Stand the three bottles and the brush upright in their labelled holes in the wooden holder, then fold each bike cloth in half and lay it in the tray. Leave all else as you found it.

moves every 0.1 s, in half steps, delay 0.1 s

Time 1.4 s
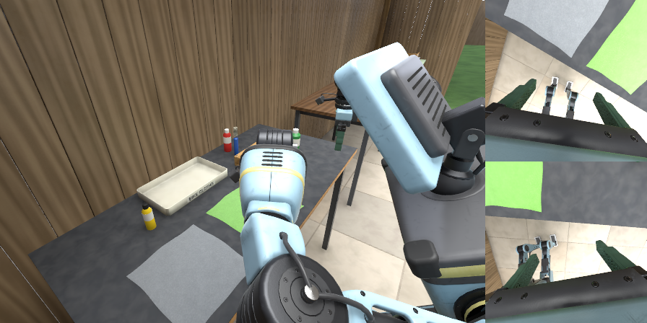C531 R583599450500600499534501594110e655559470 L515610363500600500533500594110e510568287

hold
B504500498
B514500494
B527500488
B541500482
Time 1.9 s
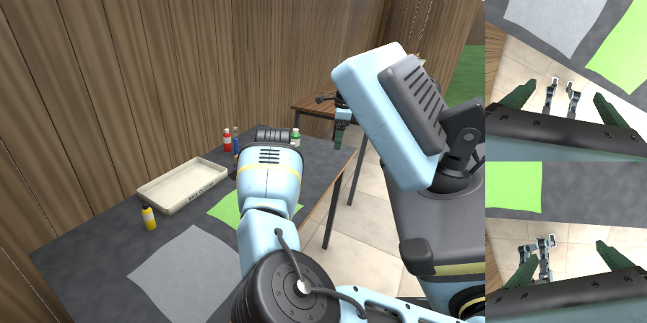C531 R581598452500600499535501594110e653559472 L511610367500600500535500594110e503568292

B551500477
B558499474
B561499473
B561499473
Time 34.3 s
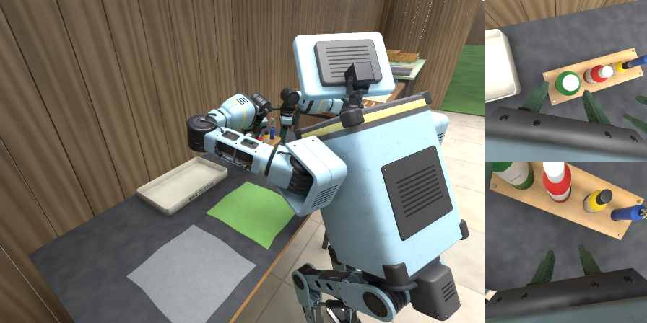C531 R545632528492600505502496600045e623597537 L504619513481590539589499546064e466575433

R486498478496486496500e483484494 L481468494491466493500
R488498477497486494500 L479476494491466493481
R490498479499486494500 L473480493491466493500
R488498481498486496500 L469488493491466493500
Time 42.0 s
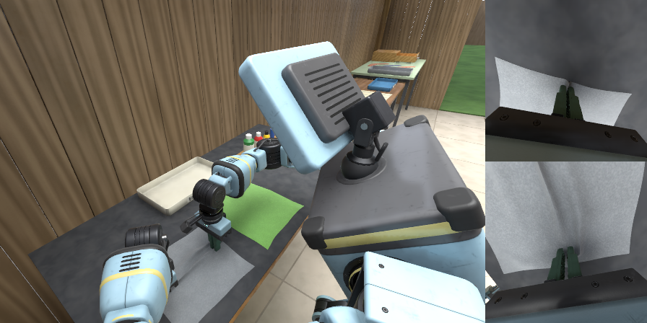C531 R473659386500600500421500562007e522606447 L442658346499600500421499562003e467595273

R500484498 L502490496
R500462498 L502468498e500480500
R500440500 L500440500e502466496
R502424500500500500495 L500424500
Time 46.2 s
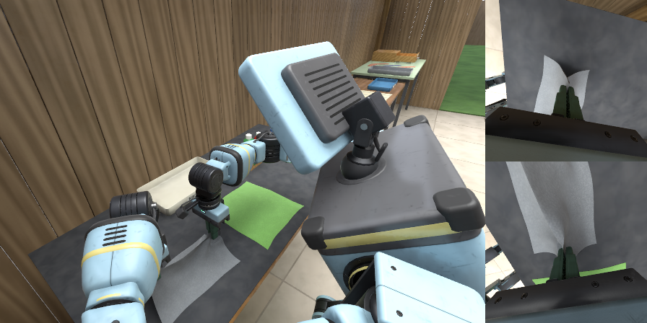C531 R473643385500600500422500562002e520598446 L442633345500600500421500562002e468583272

R504416502e501440494 L496454498
R502432502e504436496 L496466498
R500452502e504458498 L498478500
R502476500e502482498 L498490500
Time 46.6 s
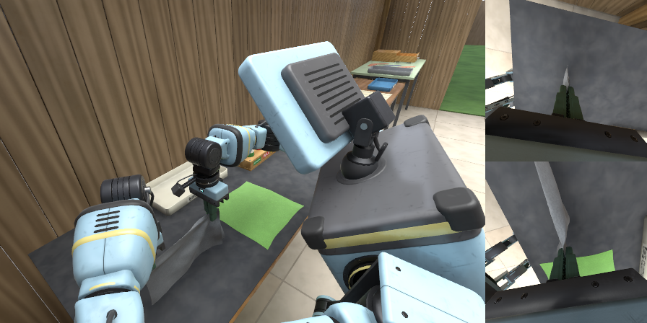C531 R473624386500600500422500562002e521584445 L441623345500600500422500563002e469579273

hold
R500496500 L498498500
hold
hold
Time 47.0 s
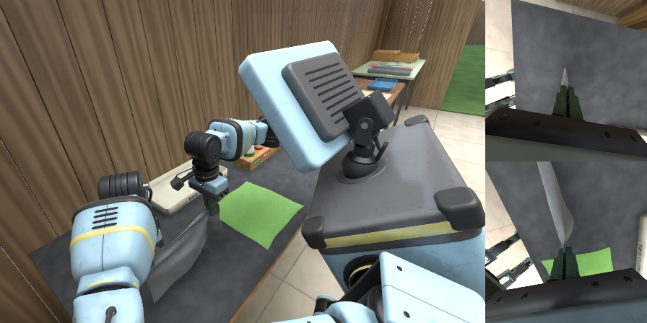C531 R473622386501600500422500562002e521583445 L441622345500600500422500563002e469579273

hold
hold
hold
hold
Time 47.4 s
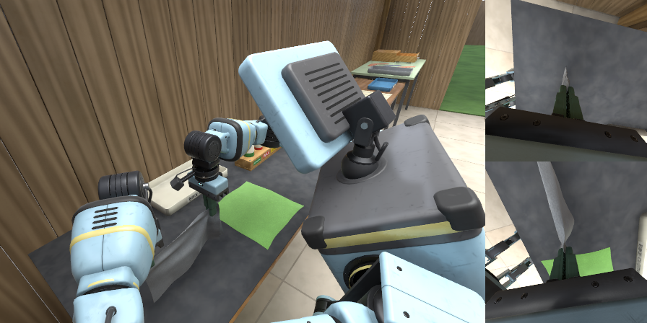C531 R473622386501600500422500562002e521583445 L441622345500600500422500563002e469579273

hold
hold
hold
hold
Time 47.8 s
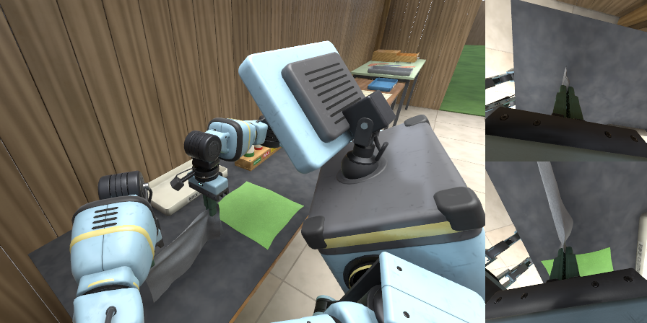C531 R473622386501600500422500562002e521583445 L441622345500600500422500563002e469579273

hold
hold
hold
hold
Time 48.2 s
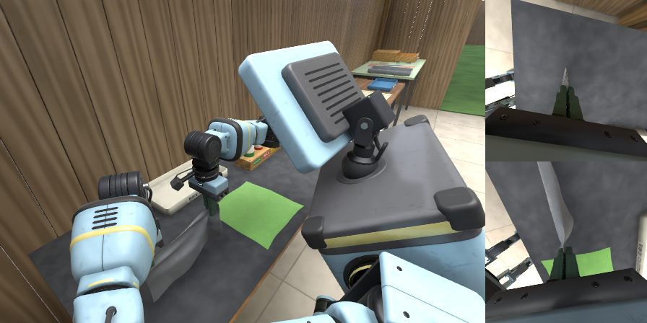C531 R473622386501600500422500562002e521583445 L441622345500600500422500563002e469579273

hold
hold
hold
hold
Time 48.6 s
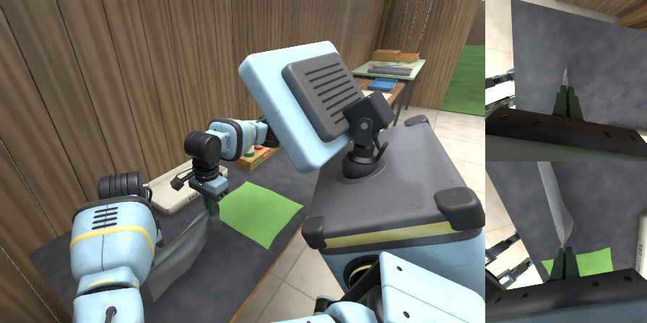C531 R473622386501600500422500562002e521583445 L441622345500600500422500563002e469579273

hold
R482498520501498506500 L488494515503496506500
R463496544505494513500 L474490534505492513500
R447494567510490517500 L462486552508490519500
R436492578512486521500 L453486564510488521500
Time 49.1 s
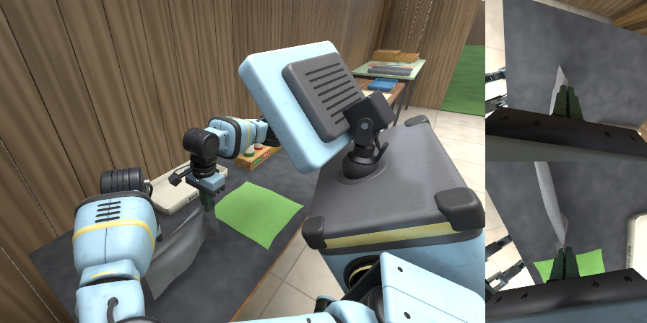C531 R466621394493600504419492559002e522583448 L436620351492600504419491559002e468578278

R429490583511486525500 L451484567512486523500
R427488585513486526500e517488526 L451484567513484526500
R427486585513486526500e518486524 L451484569513484526500
R427486585513486528500 L449484569511486525500e501488550
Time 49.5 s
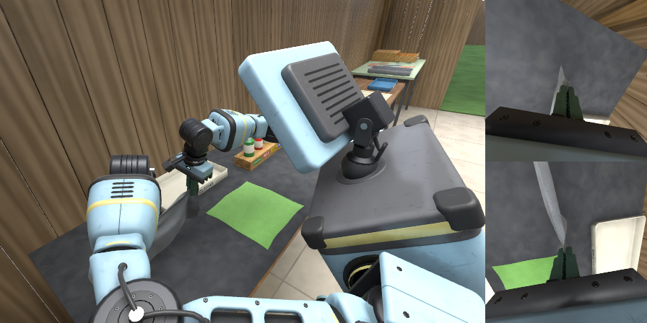C531 R451619412475596511416473548002e525581452 L426617366474596511416472547002e467577289

R425486587513486528500 L449486569511486527500
R425484587513486526500 L451486569513486528500
R427486585513486526500 L451488569513486526500
R427486583513486526500 L451488569513484526500
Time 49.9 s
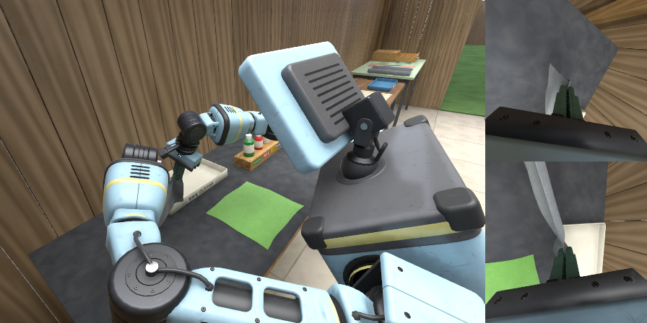C531 R435616430457589516418454535002e527582456 L415614382456588516419453535002e467575302

R427484581513486526500 L451488567511484525500
R432484575511486525500 L455490564510486523500
R447486561510490519500 L465494551508490519500
R463490542507494515500 L474496534507492515500
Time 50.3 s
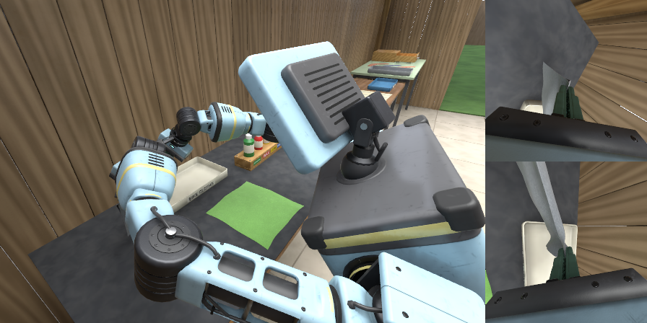C531 R421613446442579517424439523002e527584456 L406612396441579517424439523002e469576315

R482496520 L484496514
R495498508
hold
R500500502502500500500
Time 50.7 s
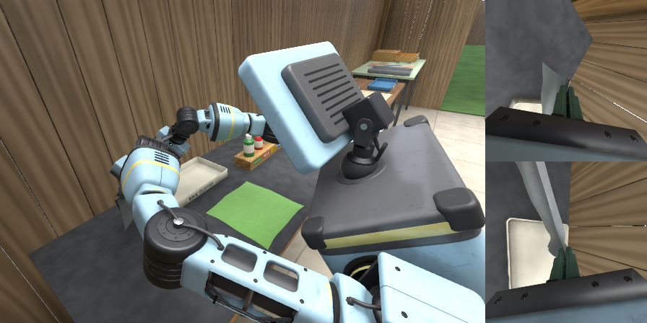C531 R419612448439577517426436521002e527585456 L405612398438577517426436521002e470577318

hold
hold
B501501498
B506505489
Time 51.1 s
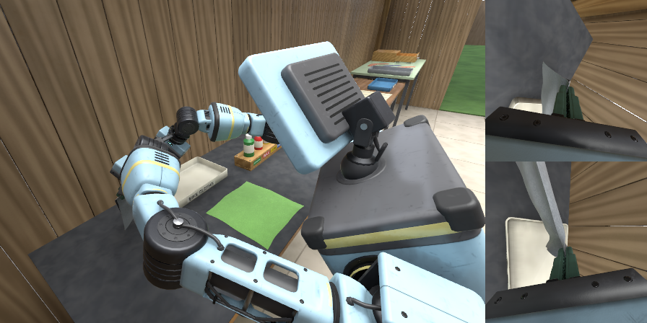C531 R419612448439577518426436520002e527585456 L405612398438577518426436521002e470577318

B514511474
B524517457
B532521444
B536524437
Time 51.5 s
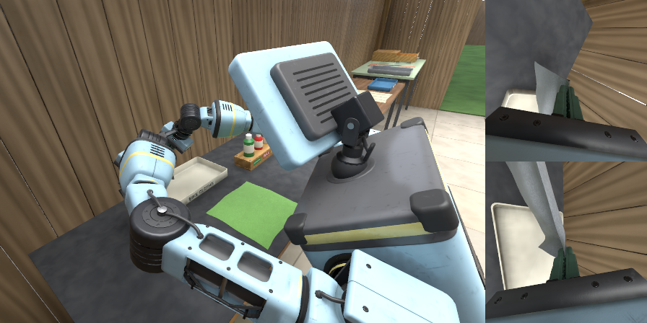C531 R421612462440577524428436527002e528585458 L402611413440577523429436528002e461577325

B538526433
B538526433
B535524437
B529520447
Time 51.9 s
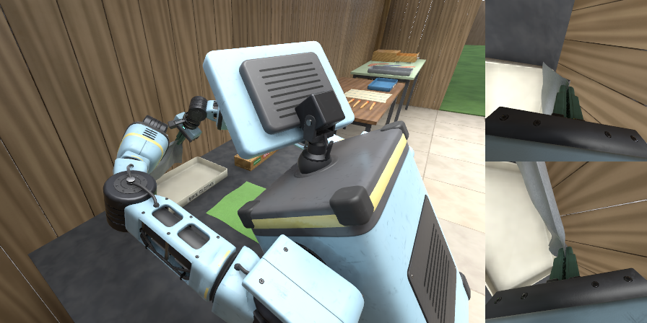C531 R428612493447577536436436542002e534585467 L399612450447577536436436543002e437577354

B522515461
B513509476
hold
hold
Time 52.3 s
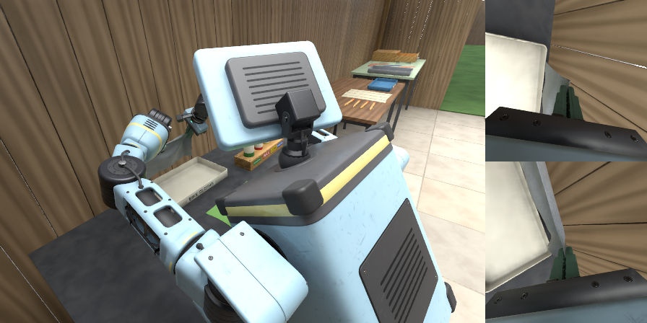C531 R433612505451577540440436548002e536585469 L401612464450577540440436548002e430577365

hold
hold
hold
hold
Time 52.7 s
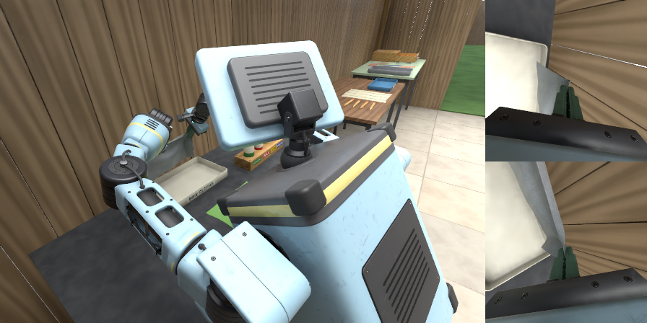C531 R434612504450577540440436548002e536585469 L401612463450577540440436548002e431577364

hold
L500500500500500500500
R500500500 L500500500
hold
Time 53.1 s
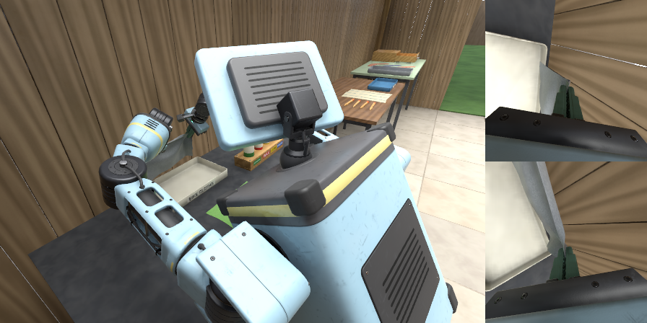C531 R434612504450577540440436548002e536585469 L401612464450577540440436548002e430577364

hold
hold
hold
hold
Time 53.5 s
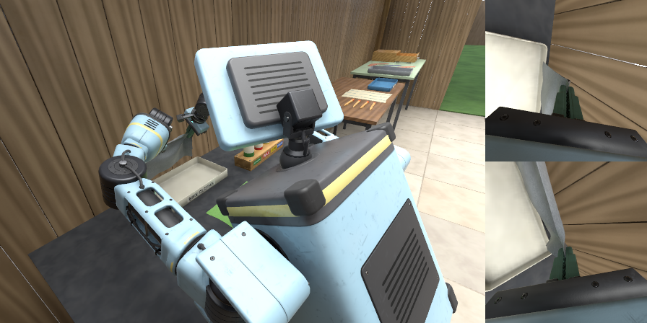C531 R434612504450577540440436548002e536585469 L401612463450577540440436548002e430577364

hold
hold
hold
hold
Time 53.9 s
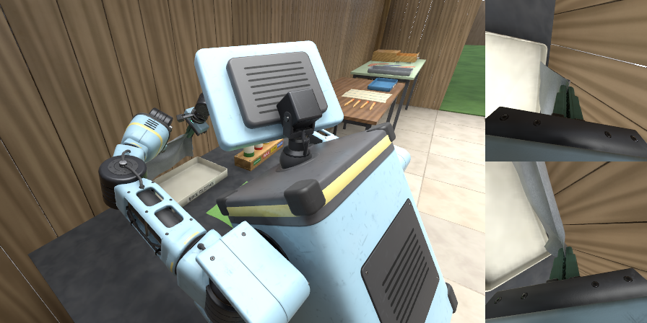C531 R434612504450577540440436548002e536585469 L401612463450577540440436548002e430577364

hold
hold
hold
hold
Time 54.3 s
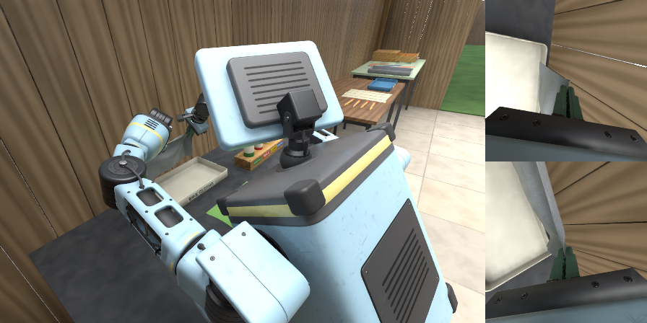C531 R434612504450577540440436548002e536585469 L401612463450577540440436548002e430577364

hold
hold
hold
hold
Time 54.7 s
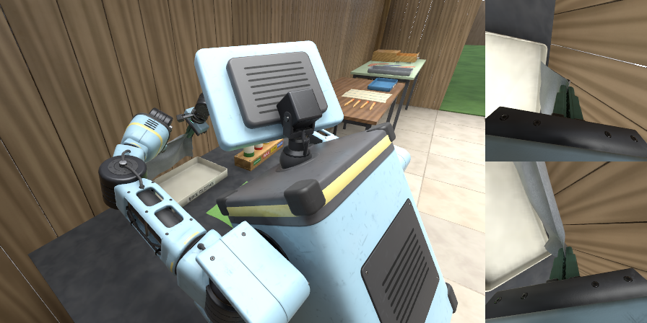C531 R434612504450577540440436548002e536585469 L401612463450577540440436548002e430577364

hold
hold
hold
hold
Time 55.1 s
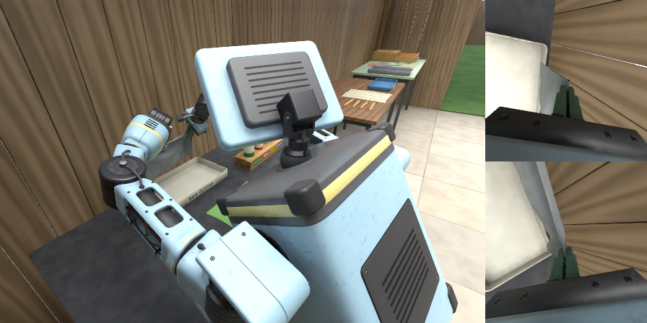C531 R434612504450577540440436548002e536585469 L401612463450577540440436548002e430577364

hold
hold
hold
R502522500 L500522500
R504546500 L502546498
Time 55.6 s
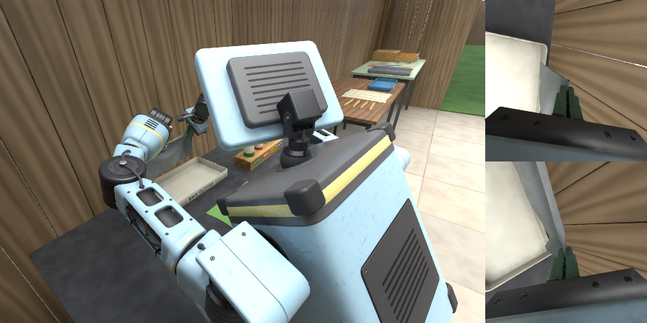C531 R434612504450577540440436548002e537585470 L401612463450577540440436548002e430577364

R504560500 L504560498
R506560497 L506562497
R517560488496500496500 L515562488496500496500
R528560479493500491500 L527560477493500491500
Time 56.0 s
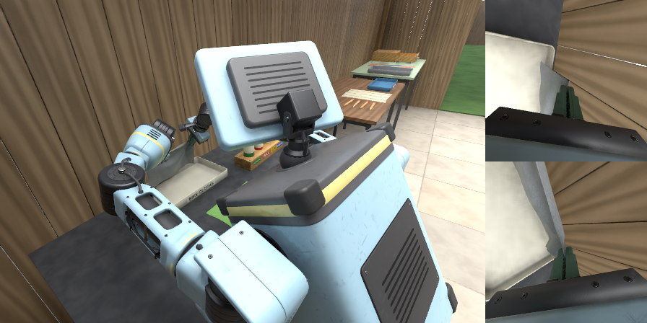C531 R435625503451577540439437548002e539592472 L403625463450577540440436548002e428583363

R537558472489500487500 L535560469489500487500
R543556468490500485500e521512514 L542560466488500485500
R546556465488500485500e523512512 L544558464488500485500
R544556464488500485500e521516510 L544558464488500485500
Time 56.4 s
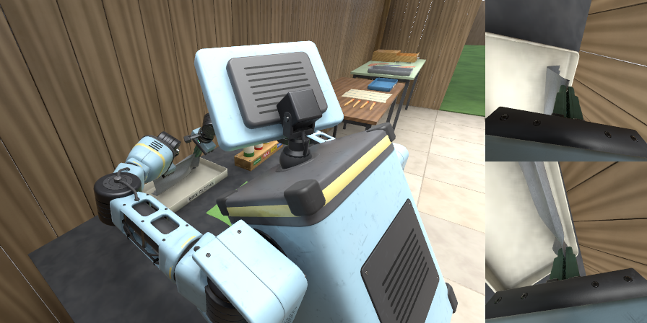C531 R443638497458584534434446552002e545596475 L411638456458584534434446553002e425588361

R544556466488500485500e517518508 L544556466488500485500
R544558464488500483500e517518508 L544560464488500485500
R539544470489500487500 L537544470489500489500
R533536473493500491500 L533538471491500491500
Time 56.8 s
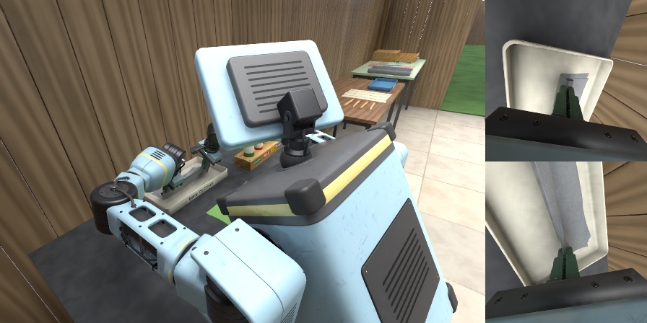C531 R452649490467590527429457556002e548599476 L419648450467590527430457557002e424591359

R528526479495500493500 L528524479495500493500
R524522482497500494500 L522520482496500496500
R513512489 L511512489
L505506494498500498500
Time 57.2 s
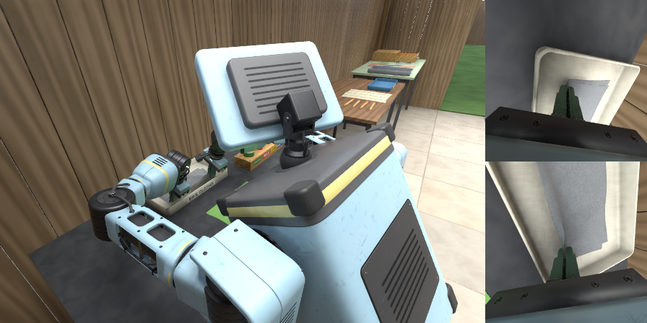C531 R458656485472593523427464558002e551602478 L426655444471593523428463559002e423594357

hold
hold
hold
R500500500498500500517 L500500500500500500516
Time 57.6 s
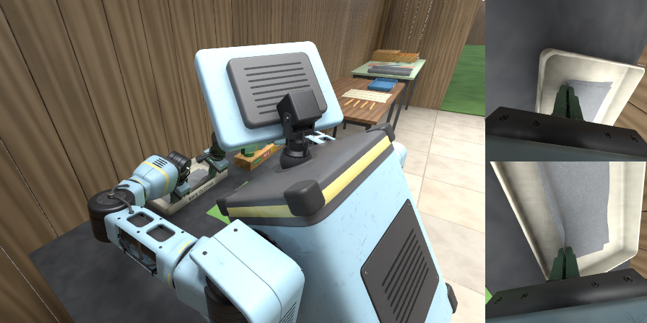C531 R458656485472593523427464558002e551602478 L426656444472593523427464559002e422594357

hold
R500500500500500500500
hold
R502496500 L500496500
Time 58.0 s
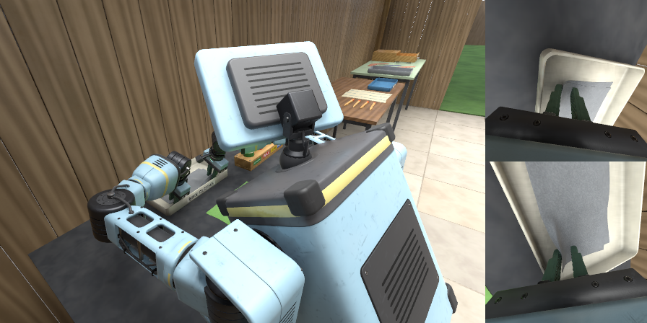C531 R458656485473593523427464558019e551602478 L426656444472593523427464559018e422594357

R506480497 L504480496
R509460491 L511460493
R511438491 L513438493
R515426490498500500526 L515426491500500500526e501452494
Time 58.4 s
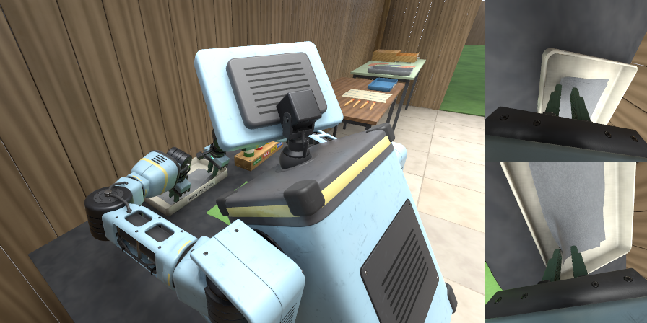C531 R460650484472593523427464558019e552600478 L427650443472593523428464559018e422592357

R536432480496500496500 L538434480496500496500e501454492
R564450468495500491500 L564450466493500491500
R583472460491500489500 L583474460491500489500
R593492455489500489500 L593490457489498489500
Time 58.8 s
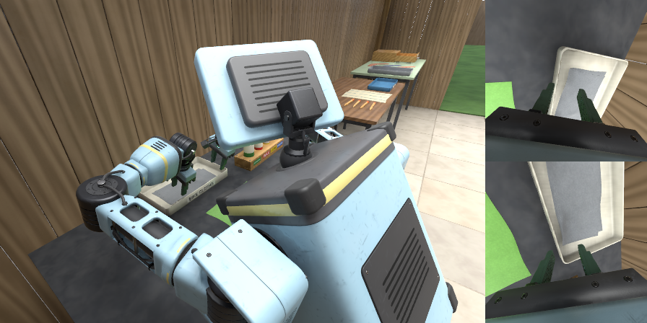C531 R473637477477595519425470560045e561593481 L440637436477595519426470560044e422583355

R593498455489500487500e565494515 L597498456489498487500
R595500456489500487500e559490510 L595500456489500487500
R595498454489500487500 L595500454489500487500
R595498454489500487500 L597498456489500487500
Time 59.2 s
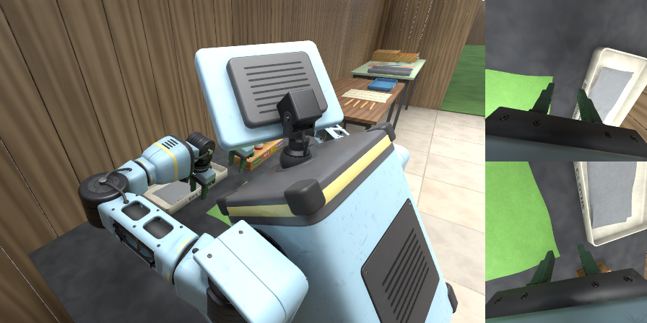C531 R493636467485598512423481561045e575592484 L460636426485598512424481562044e424582357

R597500454487500487500 L597500456489500487500
R595498454487500487500 L597498456489500487500
R593498453489500487500e557494498 L595498456489500487500e516494524
R587500457489500487500e553492495 L587498459491500487500
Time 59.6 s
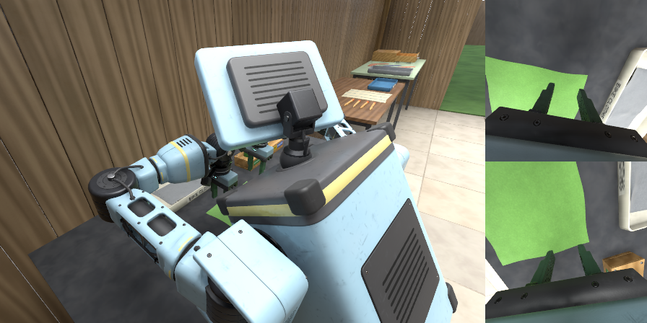C531 R514635457494600504422493563045e588592484 L481636416494600504422493563044e427582362

R568500467491500489500 L568498467493500491500
R546500479495500491500 L546500479495500493500
R525500489496500496500 L523500490496500496500
R509500495 L509500495
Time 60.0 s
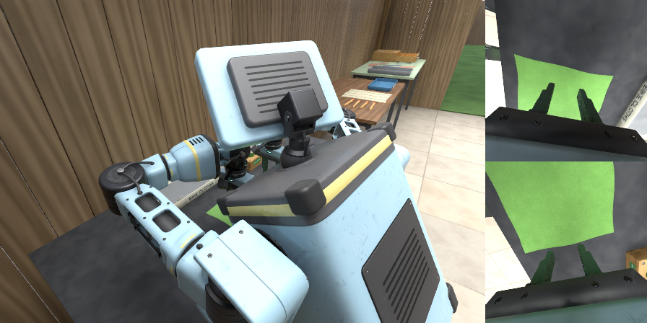C531 R524635452500600500422499563045e595591483 L492636411499600500422499563044e430582365

hold
hold
hold
R498524500 L498522500
R496550500500498498500 L498548498500498500500
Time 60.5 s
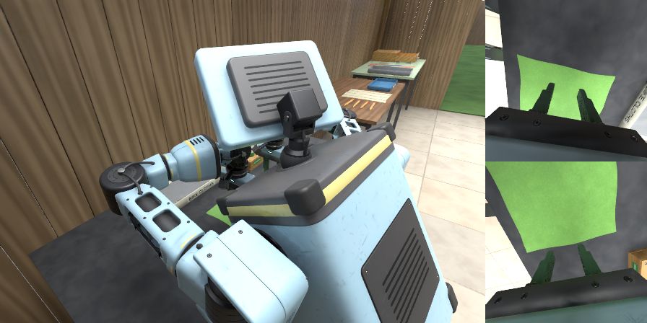C531 R525635452500600500422500563045e596591483 L492635411500600500422500563044e430582365

R496574500 L496570498
R496582500 L496578498500498498500
R498576498 L498570498
R498560498e500518500 L500554498
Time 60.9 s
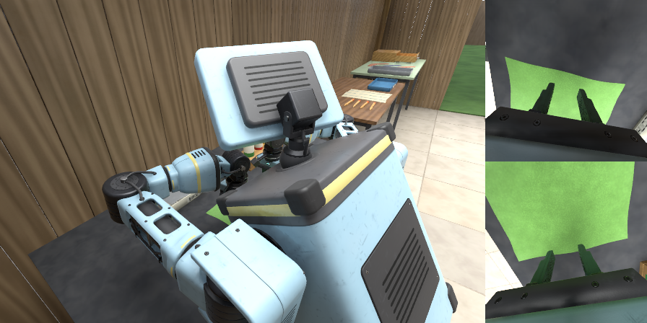C531 R524652452501600499422501562045e595600483 L491651410500600500421500562044e429592365

R500542500e502508500 L500538500
R500526500e502508500 L500528500
R500514500e498510498 L500514500
R500506500500500500486 L500506500500500500486
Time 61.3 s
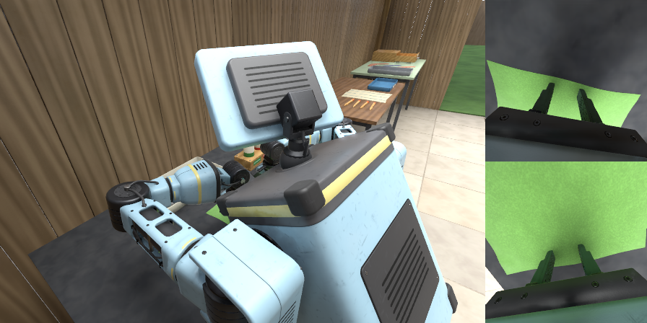C531 R524660452500600500422500562045e595602483 L491658410500600500421500562044e429596366

R500508500 L500508500
R500510500500500500490 L500508500500500500490
R500510500500500500490 L502508502500500500490
R498510500500500500490 L502508502498500500490
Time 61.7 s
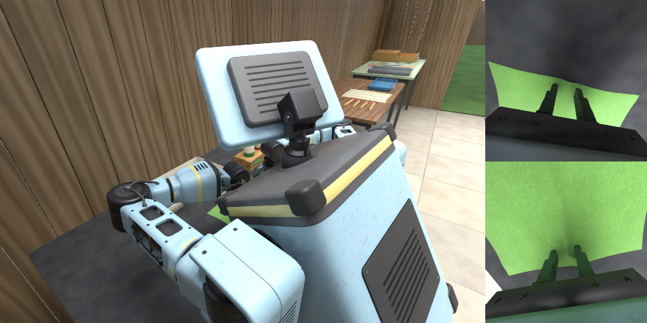C531 R524660451500600500422500562026e595602483 L491658410500600500421500562033e429595366

R496510500500500500490 L502508504500500500490
R496508500498500500490 L500508504500500500490
R498508500498498500492 L500508504500500498490
R498508500500498500493 L500506502500500498493
